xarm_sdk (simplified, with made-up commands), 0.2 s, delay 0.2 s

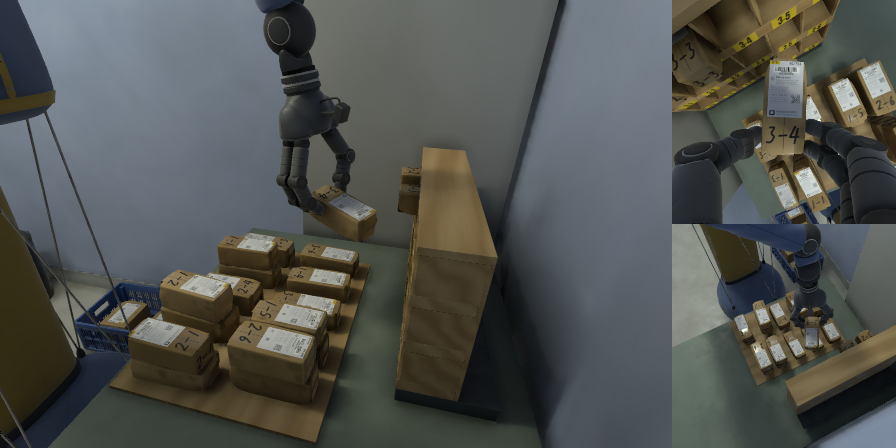R 851 -12 249, 21 -1 -98, -55 -83 -12, 48, tips 0 -37 176, 15 34 178, -15 35 178. Base. Camera 972 -593 503, -15 87 -47, 98 18 2
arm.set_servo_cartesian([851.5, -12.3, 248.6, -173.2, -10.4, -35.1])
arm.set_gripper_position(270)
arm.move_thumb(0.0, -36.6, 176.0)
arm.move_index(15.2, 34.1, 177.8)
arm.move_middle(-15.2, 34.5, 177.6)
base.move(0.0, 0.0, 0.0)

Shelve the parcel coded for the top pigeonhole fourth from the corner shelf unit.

arm.set_servo_cartesian([871.9, -22.8, 252.9, -175.7, -14.3, -17.3])
arm.set_gripper_position(189)
arm.move_thumb(0.0, -18.8, 171.2)
arm.move_index(15.2, 21.3, 174.3)
arm.move_middle(-15.2, 20.9, 174.3)
